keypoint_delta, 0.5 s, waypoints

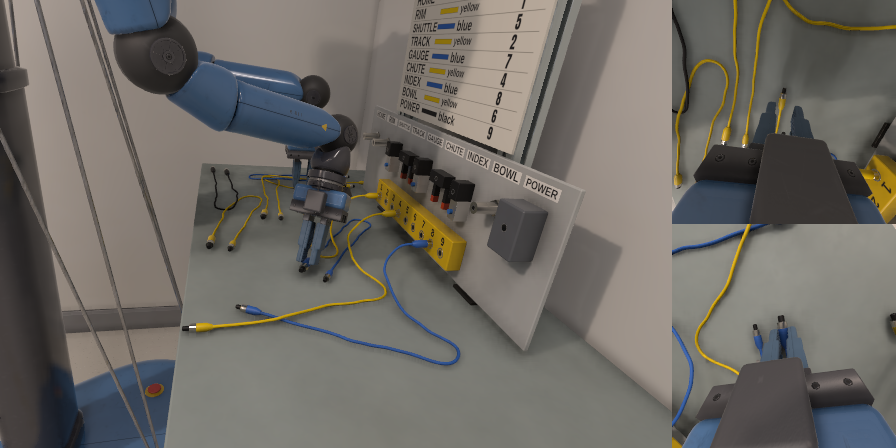R -10 334 647, -13 91 -40, -95 0 30, 13. L -50 302 985, -4 98 17, 97 0 23, 24. Base. Camera 362, 4 38 92, 99 -12 0

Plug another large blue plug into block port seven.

R493463502514501505536501487 L500500500500500500500500500 B500500500
